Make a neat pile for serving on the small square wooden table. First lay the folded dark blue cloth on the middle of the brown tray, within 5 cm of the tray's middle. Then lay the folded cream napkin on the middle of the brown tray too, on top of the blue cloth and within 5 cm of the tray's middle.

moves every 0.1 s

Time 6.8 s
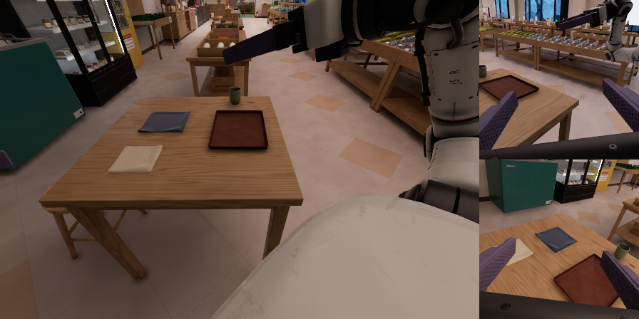C540 R503518356434534567570496572128e598550324 L426539289578510562563479425128e393575188

hold
R500504503
R500512507500501500492
R501522513499501500500
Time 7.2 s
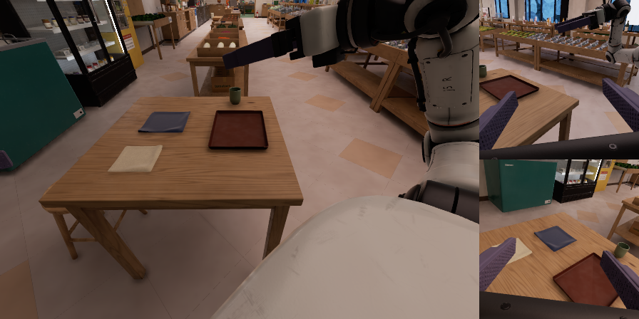C540 R503522358434534567570496571128e598553323 L426539289578510562563479425128e393575188

R501532519499501500486
R501539523499502499500
R501543525499502499494
R501545526499502500500e504529476
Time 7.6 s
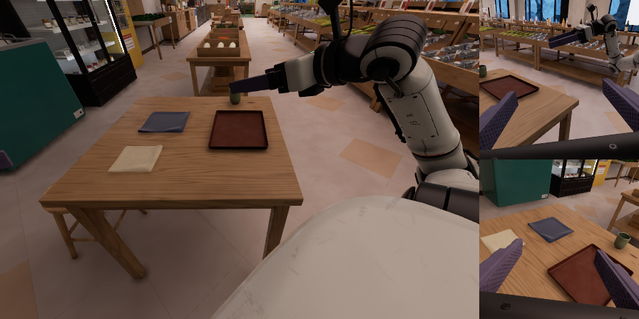C540 R504539369436536568572496570108e599566317 L426539289578510562563479425128e393575188

R501546527499502500493
R500546528499503499500
R498545529498503499493
R493542530498502500500
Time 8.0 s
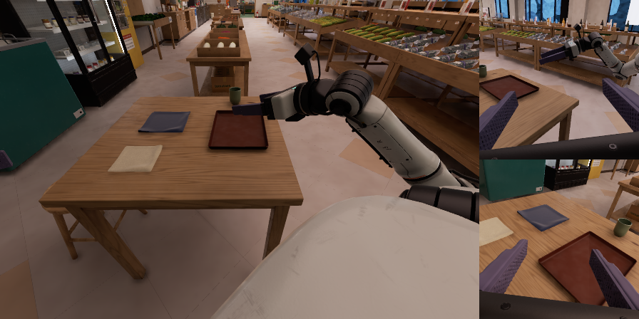C540 R503559381439538569574497567094e600575308 L426539289578510562563479425128e393575188

R488540532499502500492
R483536534499503499500e495491516
R478530535498503499492
R473524533498503500500
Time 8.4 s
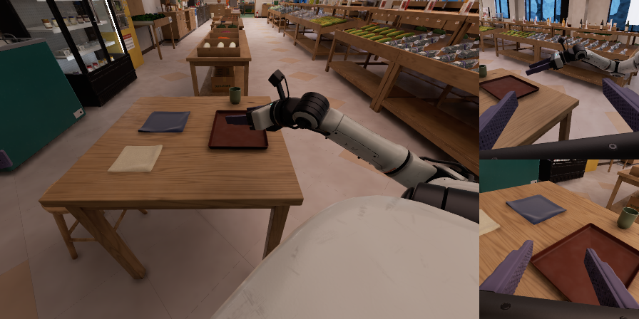C540 R496572394441540570576498565078e598572314 L426539289578510562563479425128e393575188

R470517531499503500500
R470511529499503500494
R472505528499502500500e467505524
R471502525499502500500e460518519
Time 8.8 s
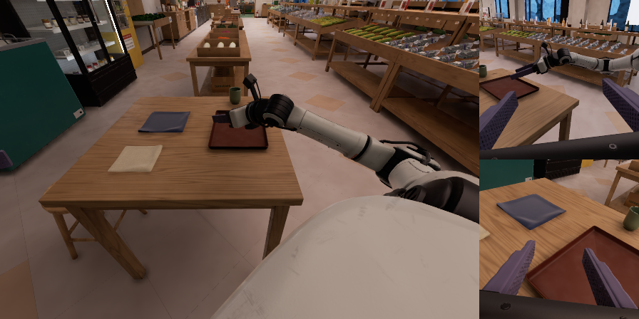C540 R483579406444542572579498562072e586569327 L426539289578510562563479425128e393575188

R466500525499502500493
R460497527499502500500
R457495529499502500494
R456495529499502500500
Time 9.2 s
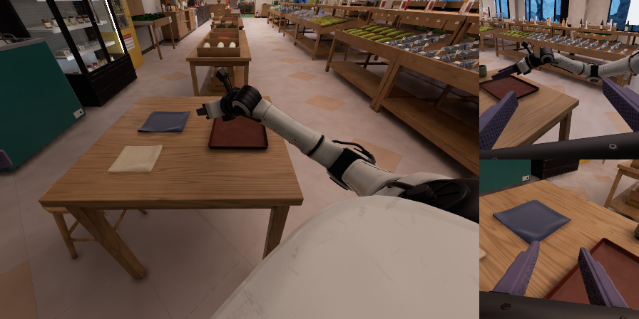C540 R463579419447544573580499559059e563576334 L426539289578510562563479425128e393575188

R456495529499502500494
R456494529499503500500
R457494529499503500494
R457494528499503500500
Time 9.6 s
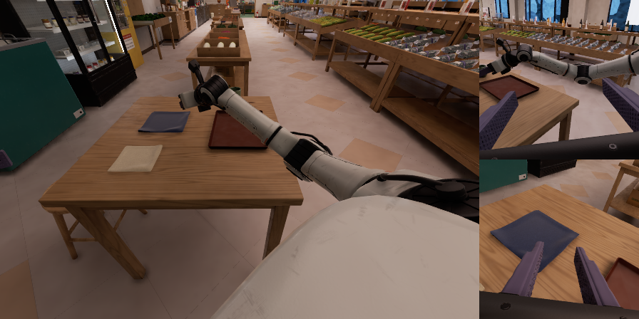C540 R444578431450546573582499557047e537573338 L426539289578510562563479425128e393575188

R458495527499502500495e448467505
R461495525499502500500e454459502
R472494521e461460501
R481495514499502501500e470468497
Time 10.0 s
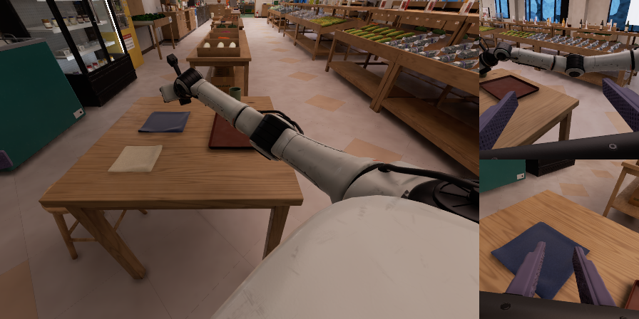C540 R428577440452547574583499555042e516558339 L426539289578510562563479425128e393575188

R490496510e480478496
R497497505500501501500
R501498502500501501503
hold
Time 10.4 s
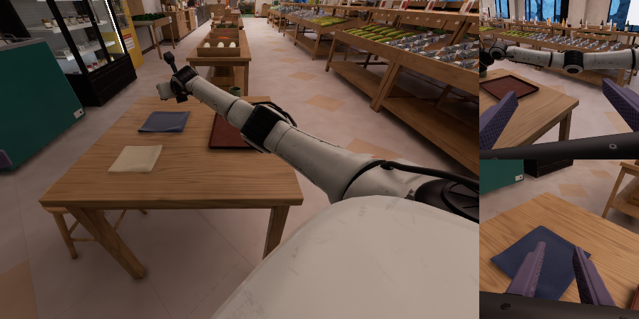C540 R427576442452547574584500554042e511552338 L426539289578510562563479425128e393575188

R501500501500500500500
R500500501500500500495
hold
hold
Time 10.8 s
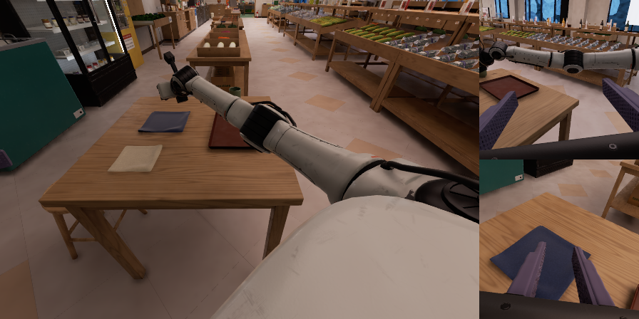C540 R427576442452547574584500554040e511552338 L426539289578510562563479425128e393575188

hold
hold
R500503500 L500504500
R501511500e501511500 L500511500e500510499
R500519500e501520500 L500519500e500518500
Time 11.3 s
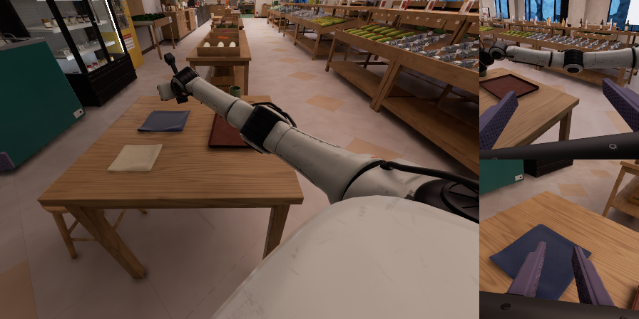C540 R427576442452547574584501554040e511552338 L426540289578510562563479425128e393576188

R500525500e501524500 L500524500e500524500
R500526500e500524500 L500525500e501524499
R501525500e500523500 L500525500e501523499
R500522500e500521500 L500522500e500521500
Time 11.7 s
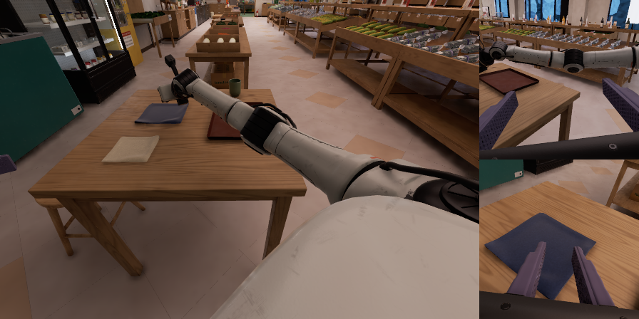C540 R427578442452547574584500554040e511552338 L426541289578510562563479425128e394575188

R500520500e500520500 L500520500e500521500
R500518500e500519500 L500519500e500519501
R500518500e500519500 L500518500e500519500
R500519500e500519500 L500519500e500519500
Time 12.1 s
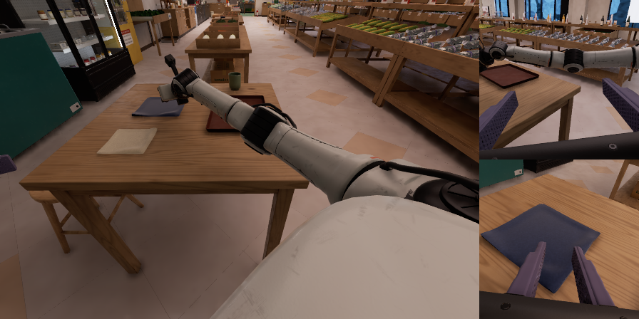C540 R427578442452547574584500554040e511552338 L426541289578510562563479425128e394575188

R500519500e500519500 L500518500e499519500
R500514500e500517501 L500514500e498517502
Re500510501
L500501500
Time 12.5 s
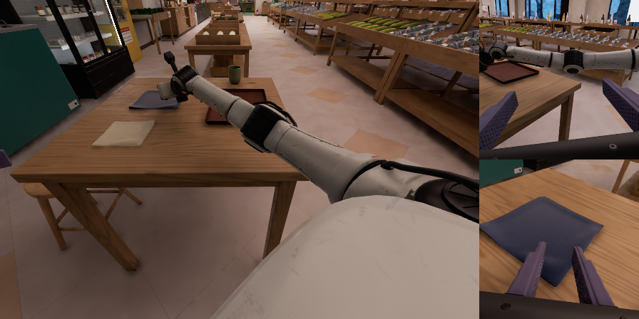C540 R427576442452547574584500554040e511552338 L426539289578510562563479425128e393575188

hold
hold
R500502500
R500502500
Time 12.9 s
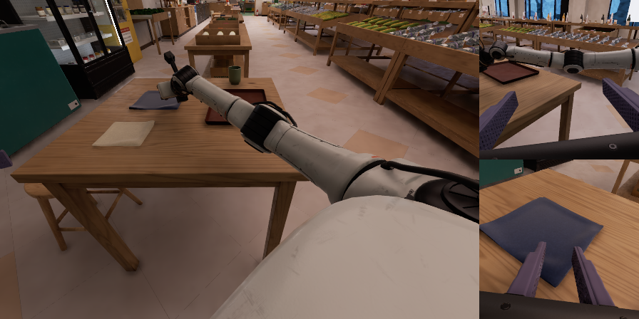C540 R427575442452547574584500554040e511552338 L426539289578510562563479425128e393575188

R499507498499500499500
R498513496e499501501
R498517496499500499500
R499517497499501499500e499500501
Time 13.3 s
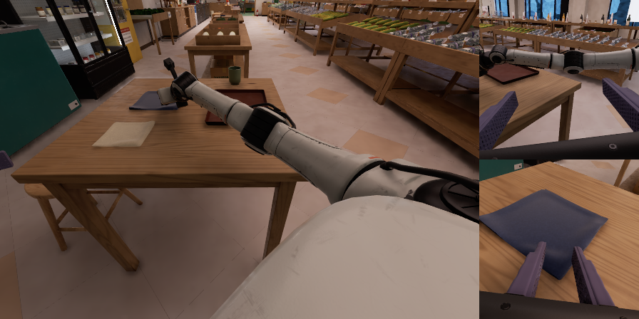C540 R426580441453548574584500554040e511553338 L426540289578510562563479425128e393575188

R498514497499501499500
R499509499499500499500
R500507499
R500505499500500500490
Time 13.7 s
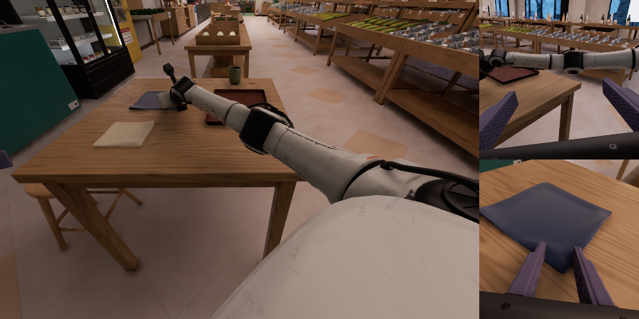C540 R426585440454550574584500553040e510553338 L426539289578510562563479425128e393575189

hold
R499505499499500500490
R499505499499500500490
R499505499499500499490
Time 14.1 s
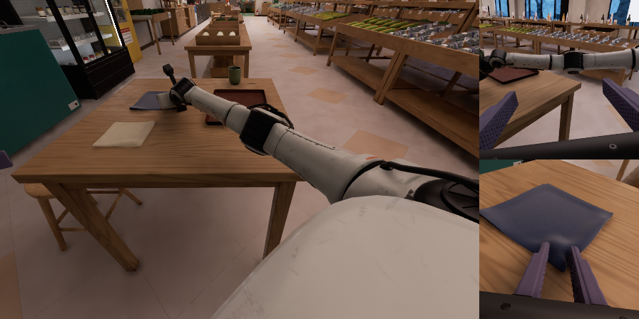C540 R425585440453549574585500553030e510553338 L426539289578510562563479425128e393575189

R499505499499500499490
R499505498499500500490
R499505498
R500505499499500499490
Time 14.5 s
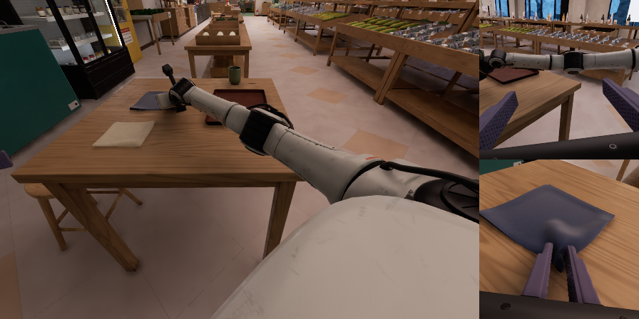C540 R425585439453549574585500553011e510553338 L426539289578510562563479425128e393575189

R499505499499500499490
R500505500499500499495
R500505499499500499495
hold
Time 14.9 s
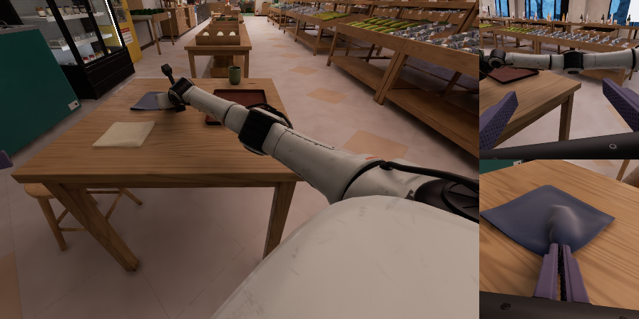C540 R424584439454549574585499553005e510553337 L426539289578510562563479425128e393575189

hold
hold
R503498499499500500490
R508490499498500500500
R516481504498498500500
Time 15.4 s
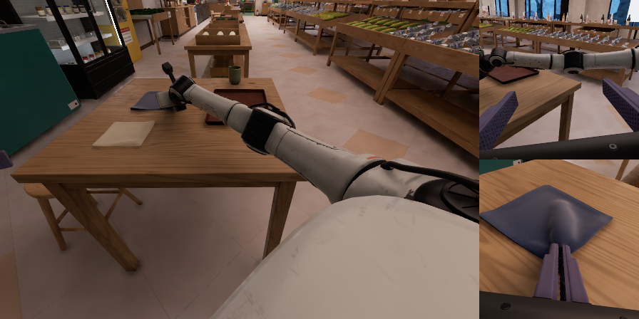C540 R426583439454550573585500553004e512553338 L426539289578510562563479425128e393575188

R523476510499497500500
R529480517500496500500
R532485522500495500500
R535488525500495500500
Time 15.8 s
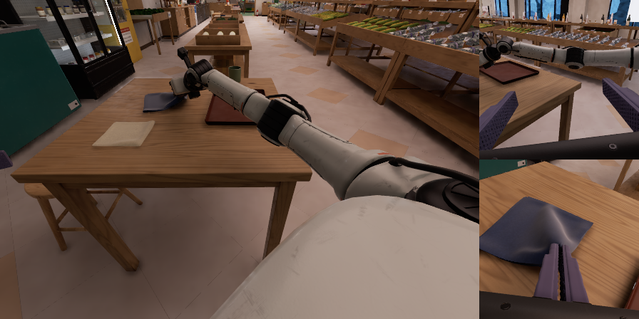C540 R438574446450551570582500558004e520550342 L426539289578510562563479425128e393575188

R537490524501495501500
R539494522502495501500
R540497520503496502500 L500500500
R541499517503497502500
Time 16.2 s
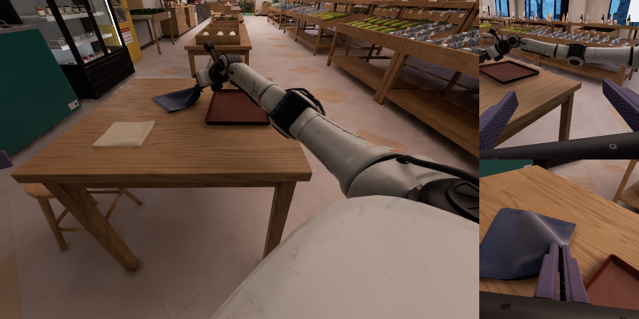C540 R454571456444548568577501563004e528547345 L426539289578510562563479425128e393575188

R543500515503497502500
R544500513
R544500510501498501500
R542500506499499499500
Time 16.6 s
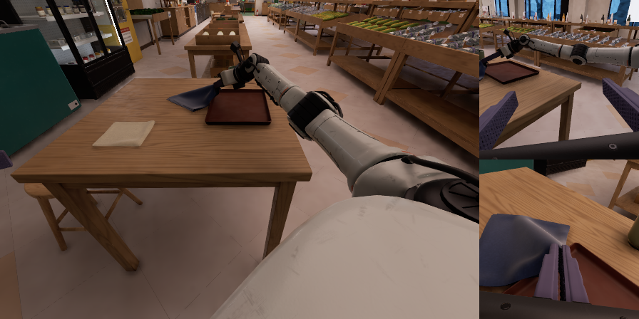C540 R473571462441545567575501566004e538549346 L426539289578510562563479425128e393575188

R539501503496500497500
R529500500496500496500
R520500499497500496500
R510501499498500498500
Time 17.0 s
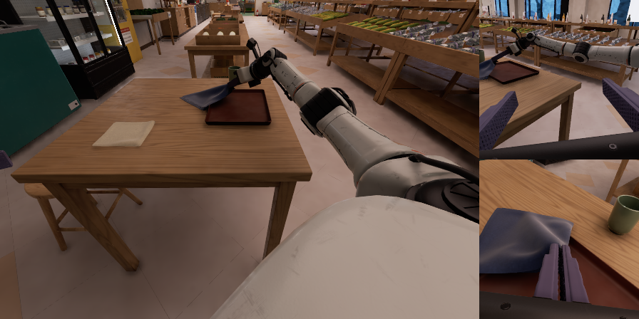C540 R486571462443550565575500566004e543546347 L426539289578510562563479425128e393575188

hold
hold
hold
R506499498498501498500
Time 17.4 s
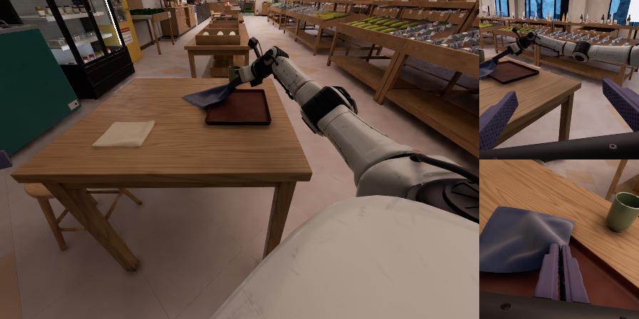C540 R488572462444552564575500566004e544546347 L426539289578510562563479425128e393575188

R513498495496501496500
R522497489493501494500
R528498483491502493500
R530498476490503492500
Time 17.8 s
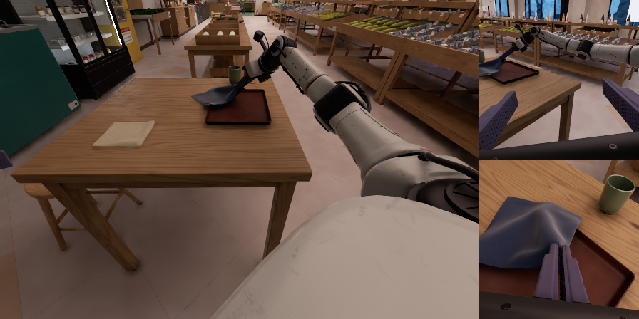C540 R498570457451563560578500563004e550544346 L426539289578510562563479425128e393575188

R527501469490503492500
R522503466490504492500
R517504467490503493500
R513509468490503493500
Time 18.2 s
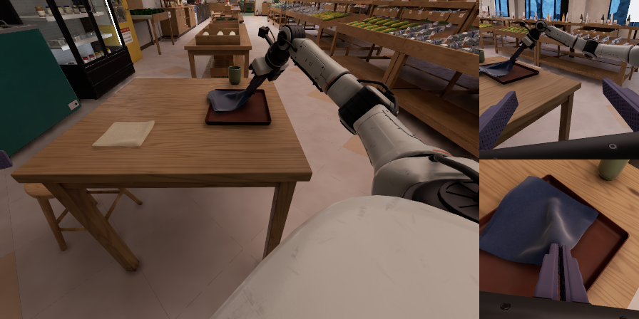C540 R507571443462576553581499559004e564545344 L426539289578510562563479425128e393575188

R510514468490503494500
R507517470491503495500
R504518472493502496500
R503518475494502497500
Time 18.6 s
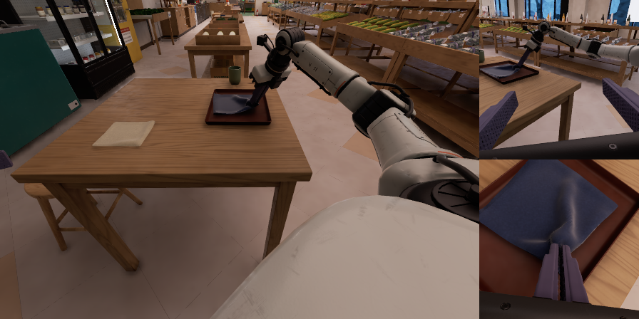C540 R510579430471584546584499555004e571546342 L426539289578510562563479425128e393575188

R503516479495502498500
R502513485496501498500
R501510492
R501507497498500499500
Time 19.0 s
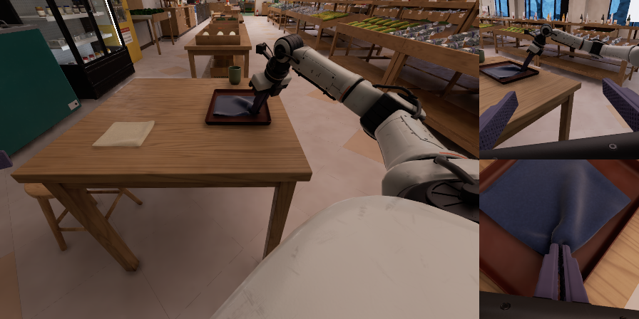C540 R511583425473586543584500554004e575546340 L426539289578510562563479425128e393575188

hold
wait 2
R500502500
R501503500500500500514
R502504501500500500510
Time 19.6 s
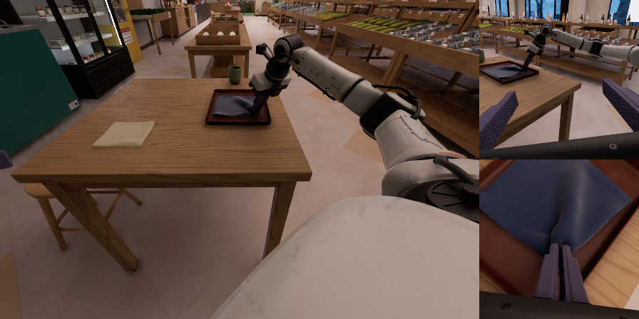C540 R511584425473587543585500553004e575546340 L426539289578510562563479425128e393575188

R503504502500500500525
R504504503
R502501502500500500525
R501501501
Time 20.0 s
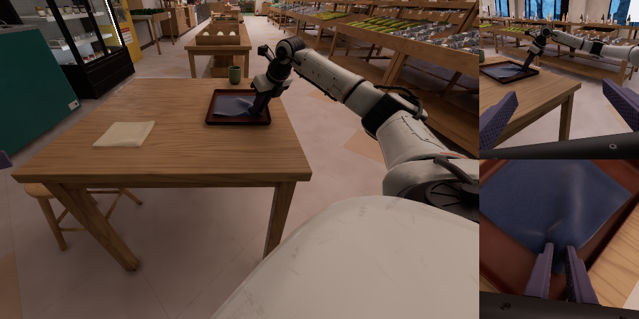C540 R513584426473586543585500553018e575546340 L426539289578510562563479425128e393575188

hold
hold
hold
hold
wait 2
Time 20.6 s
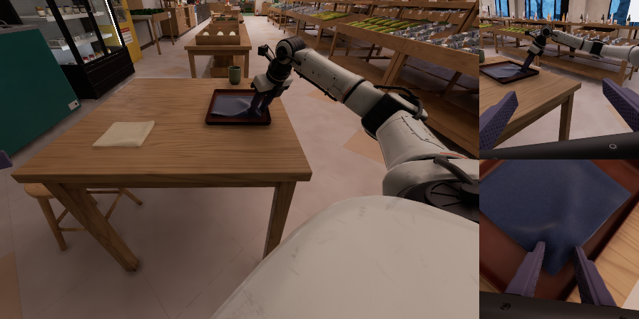C540 R513584426473586543585500553043e575546340 L426539289578510562563479425128e393575188

R499493500
R497483499500501500500
R493470498501503500500
R488463495501504500500
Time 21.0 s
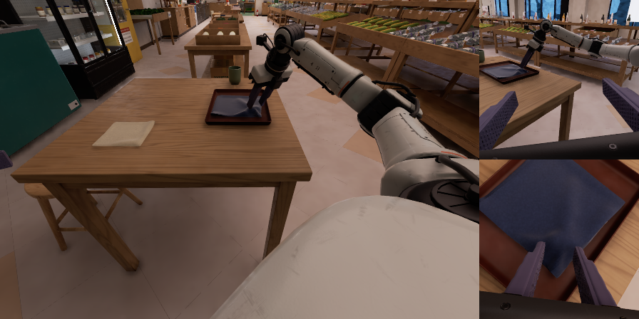C540 R511578425474586543586500552043e573545341 L426539289578510562563479425128e393575188

R477466490501504500500
R465474485501504500500
R457486481501504500500
R454494480501504501500
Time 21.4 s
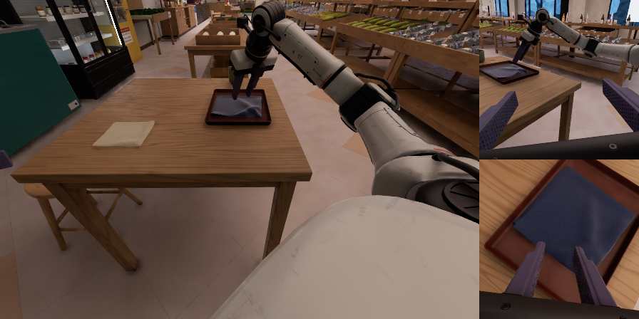C540 R495566418477585547589499546043e564543344 L426539289578510562563479425128e393575188

R453499480501503501500
R453500479501503500500
R453501479501504500500
R453500479501504501503
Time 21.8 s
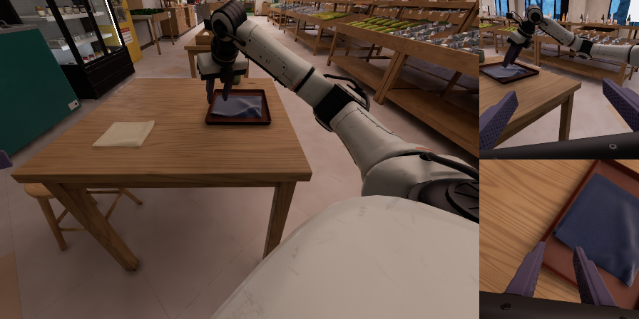C540 R477566410479585549591499541043e550544346 L426539289578510562563479425128e393575188

R453500479501503501500
R453500479501503500500
R452500479501503501500
R453500479501503501497
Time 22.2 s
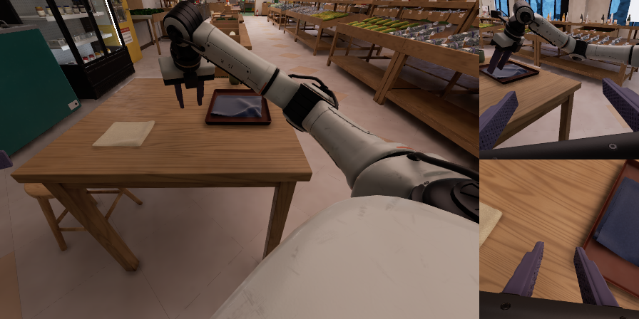C540 R454566399481584551593500536046e534544346 L426539289578510562563479425128e393575188

R453500479501503501500
R453500479501504500494
R453501479501504500500
R453502480502503501500
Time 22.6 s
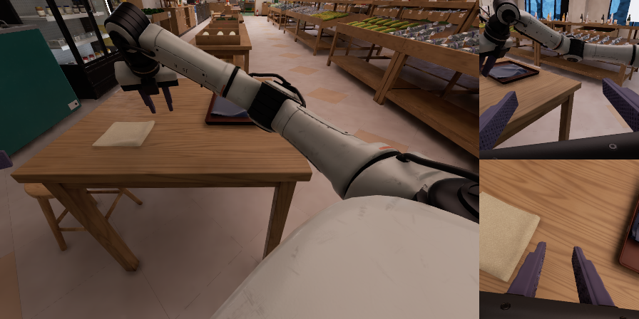C540 R434566390484583553595499530040e514541341 L426539289578510562563479425128e393575188

R456508481502502501500
R460514482501502501500e468496482 Le500500499
R466521485
R472522488
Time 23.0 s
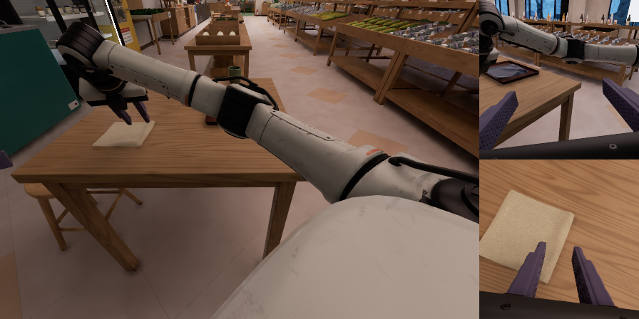C540 R419572383485582555596500528040e500539333 L426539289578510562563479425128e393575188

R480520491
R487514494
R494508498
hold
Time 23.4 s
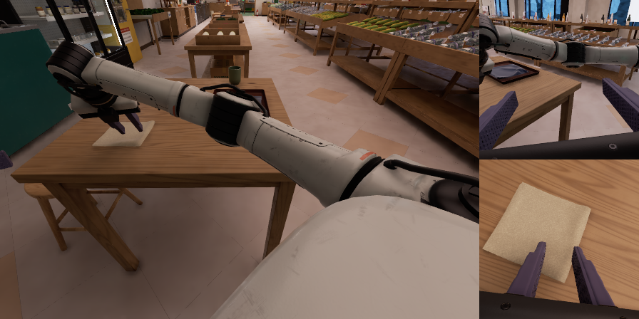C540 R413578380484582555596500528040e495541329 L426539289578510562563479425128e393575188

hold
hold
R500506499
R501512498500499500500
R501514498
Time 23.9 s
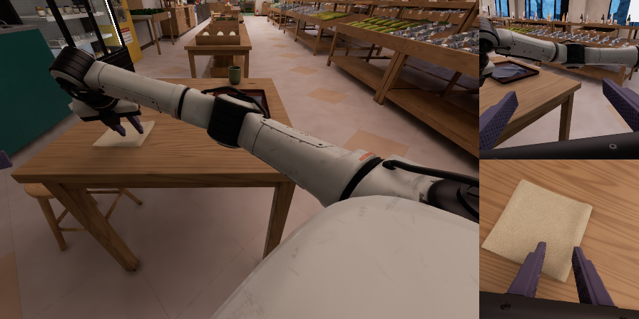C540 R413581380484582555596500529040e496543329 L426539289578510562563479425128e393575188

R500513498
R500511499500499500500
R500508500
R500506500
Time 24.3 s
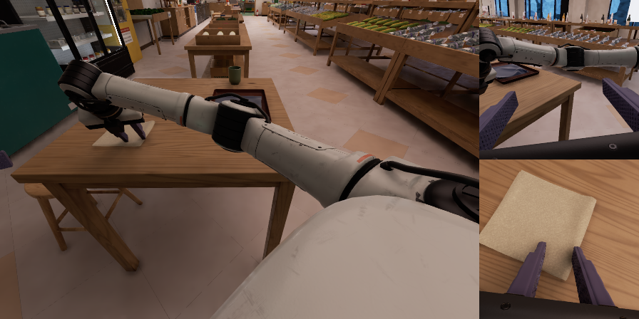C540 R413586379483582554595500530040e497546330 L426539289578510562563479425128e393575188

R500504500500500500490
R500504500
R499504499500500500490
R499504499500500500490
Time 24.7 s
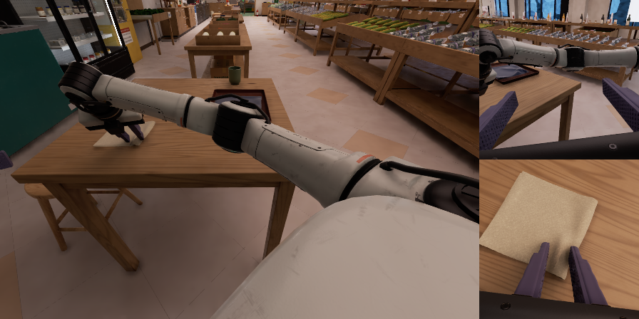C540 R412586379483582555595500530030e497546330 L426539289578510562563479425128e393575188

R499504499499500500490
R499504500499500500490
R498504500499500500490
R498504499499500499494
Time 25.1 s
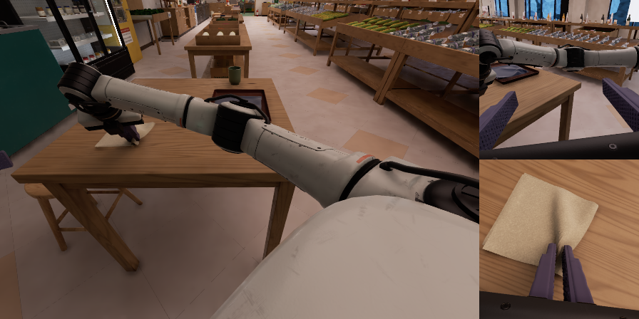C540 R412586379482581555595500530011e496546330 L426539289578510562563479425128e393575188

R499504499499500499495
hold
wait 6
R502497498
R506489498
